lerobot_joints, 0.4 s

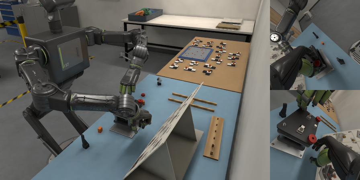R joints 81 29 -89 60 117 -63 -62, 581 -115 58, 0 0 -100, 11 99 0, 29, tips 15 25 125, 24 69 126, 6 69 126, -10 40 66, -21 39 60. L joints 89 30 -89 95 108 -59 -33, 455 2 139, 1 1 -100, 4 100 1, 29, tips 15 -25 124, 24 -69 126, 7 -69 125, -10 -40 65, -22 -39 59. Torso joints 375. Base. Camera 930 -748 673, -43 75 -50, 87 49 -2
{"right_j1.pos": 81.1, "right_j2.pos": 29.2, "right_j3.pos": -88.7, "right_j4.pos": 60.4, "right_j5.pos": 117.2, "right_j6.pos": -62.7, "right_j7.pos": -62.1, "right_grip.pos": 31, "right_thumb_x.pos": 15.0, "right_thumb_y.pos": 24.8, "right_thumb_z.pos": 124.5, "right_index_x.pos": 23.6, "right_index_y.pos": 69.1, "right_index_z.pos": 125.6, "right_middle_x.pos": 6.0, "right_middle_y.pos": 69.2, "right_middle_z.pos": 125.6, "right_ring_x.pos": -10.0, "right_ring_y.pos": 40.0, "right_ring_z.pos": 66.0, "right_little_x.pos": -21.1, "right_little_y.pos": 38.9, "right_little_z.pos": 59.7, "left_j1.pos": 89.5, "left_j2.pos": 30.1, "left_j3.pos": -88.7, "left_j4.pos": 94.7, "left_j5.pos": 107.9, "left_j6.pos": -58.7, "left_j7.pos": -33.0, "left_grip.pos": 30, "left_thumb_x.pos": 14.6, "left_thumb_y.pos": -24.6, "left_thumb_z.pos": 124.1, "left_index_x.pos": 24.1, "left_index_y.pos": -68.5, "left_index_z.pos": 125.7, "left_middle_x.pos": 6.8, "left_middle_y.pos": -68.7, "left_middle_z.pos": 125.4, "left_ring_x.pos": -10.0, "left_ring_y.pos": -40.3, "left_ring_z.pos": 65.5, "left_little_x.pos": -21.6, "left_little_y.pos": -38.8, "left_little_z.pos": 58.8, "t1.pos": 375.3, "forward.pos": 0.0, "left.pos": 0.0, "turn_left.pos": 0.0}

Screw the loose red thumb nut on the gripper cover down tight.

{"right_j1.pos": 81.1, "right_j2.pos": 29.1, "right_j3.pos": -88.6, "right_j4.pos": 60.3, "right_j5.pos": 117.2, "right_j6.pos": -62.8, "right_j7.pos": -62.2, "right_grip.pos": 31, "right_thumb_x.pos": 15.0, "right_thumb_y.pos": 25.0, "right_thumb_z.pos": 124.5, "right_index_x.pos": 23.6, "right_index_y.pos": 69.0, "right_index_z.pos": 125.6, "right_middle_x.pos": 6.0, "right_middle_y.pos": 69.2, "right_middle_z.pos": 125.6, "right_ring_x.pos": -10.3, "right_ring_y.pos": 40.3, "right_ring_z.pos": 65.6, "right_little_x.pos": -21.6, "right_little_y.pos": 38.9, "right_little_z.pos": 59.6, "left_j1.pos": 96.6, "left_j2.pos": 32.8, "left_j3.pos": -97.3, "left_j4.pos": 109.9, "left_j5.pos": 77.7, "left_j6.pos": -51.0, "left_j7.pos": 26.8, "left_grip.pos": 30, "left_thumb_x.pos": 14.7, "left_thumb_y.pos": -24.4, "left_thumb_z.pos": 124.2, "left_index_x.pos": 24.1, "left_index_y.pos": -68.6, "left_index_z.pos": 125.7, "left_middle_x.pos": 6.7, "left_middle_y.pos": -68.4, "left_middle_z.pos": 125.4, "left_ring_x.pos": -10.0, "left_ring_y.pos": -40.1, "left_ring_z.pos": 66.2, "left_little_x.pos": -21.3, "left_little_y.pos": -38.8, "left_little_z.pos": 59.9, "t1.pos": 375.2, "forward.pos": 0.2, "left.pos": 0.0, "turn_left.pos": 0.0}
